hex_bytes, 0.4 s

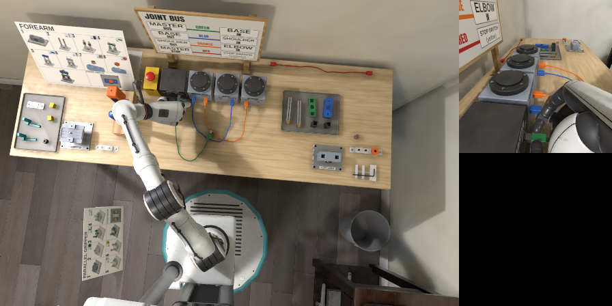R -222 1367 430, 15 84 53, 96 0 -26, 0, tips 20 50 153, 27 81 157, 9 64 89, -14 61 79, -31 59 72. Base. Camera 2205, 0 99 14, 100 0 0

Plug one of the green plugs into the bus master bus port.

79C8457D879A7F5857FFF8008008008008008008008008008008008008008008008068007FE
